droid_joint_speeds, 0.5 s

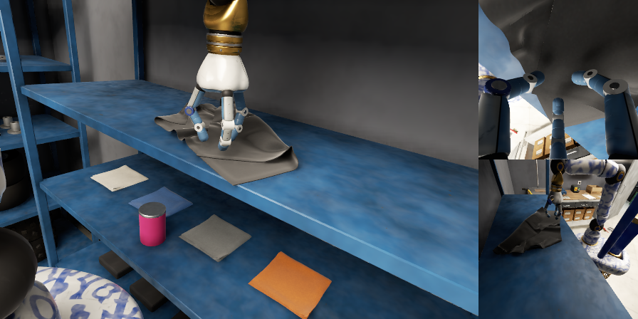R joints -18 -1 22 95 1 84 61, 341 237 1250, 2 3 -100, 93 -36 1, 44, tips 0 -30 146, 26 15 146, -26 15 146. Torso joints 591. Camera 295 -276 1424, 15 91 -39, 99 -13 10

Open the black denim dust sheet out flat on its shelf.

[-0.01, 0.05, 0.01, 0.02, -0.01, 0.00, 0.02, 0.69, 0.000, 0.000, 0.000, 0.000, 0.000, 0.000, 0.000, 0.000, 0.000, 0.000]
